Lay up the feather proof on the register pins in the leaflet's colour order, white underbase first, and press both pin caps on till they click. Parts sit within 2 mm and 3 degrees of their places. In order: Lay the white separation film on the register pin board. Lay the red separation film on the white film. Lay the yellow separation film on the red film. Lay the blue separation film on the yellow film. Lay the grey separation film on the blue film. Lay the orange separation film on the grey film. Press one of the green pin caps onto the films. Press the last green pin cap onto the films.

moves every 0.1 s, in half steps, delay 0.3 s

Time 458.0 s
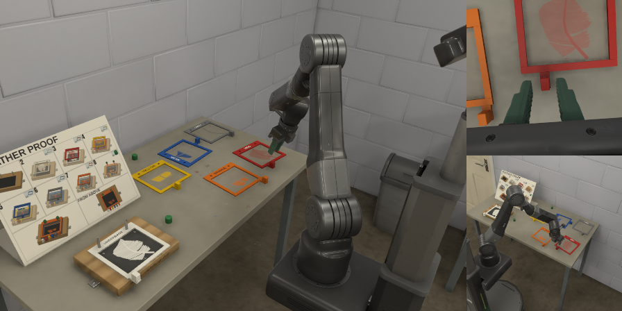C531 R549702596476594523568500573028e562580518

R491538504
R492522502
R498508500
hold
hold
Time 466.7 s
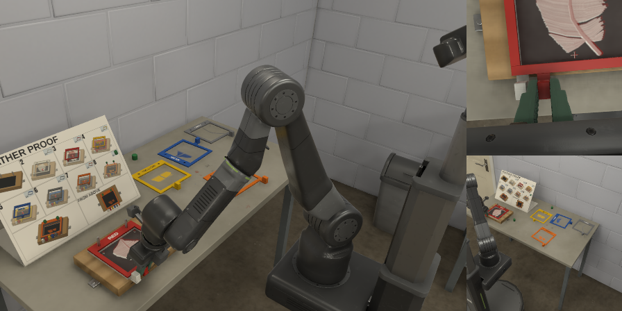C531 R451708443472594519558500582013e523581441

hold
hold
hold
hold
R508480498
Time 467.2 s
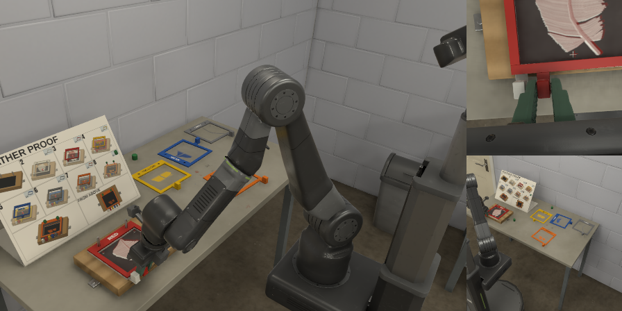C531 R451708443472594519558501582016e523581441

R513460495500500500524
R520440500
R523432514
R522448551
R517474588500502498500
R513494608
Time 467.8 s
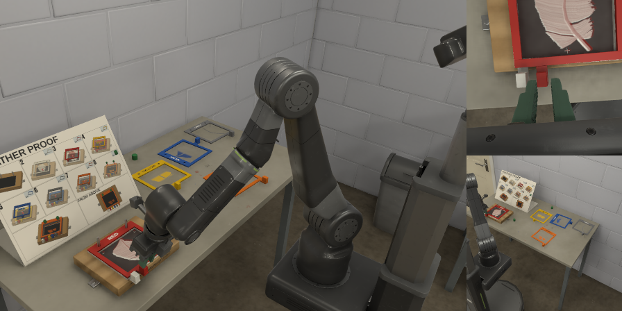C531 R455697443472594519558501582031e533575445

R511500608
R511502608502502500500
R511502608
R511502610500502500500
R511502610
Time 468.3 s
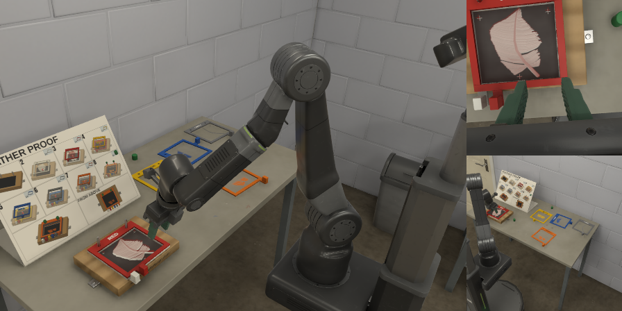C531 R459694469473595518559501581040e537572456

R510500610502502500500
R509502608502502498500
R511502608
R511502610
R511502610502502500500
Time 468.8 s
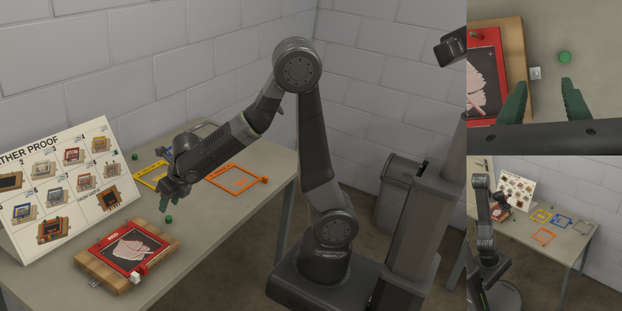C531 R462694499474595518560501580040e536572467

R509502608
R509502608500502500500
R509502606
R508506600
R508512590502502498500
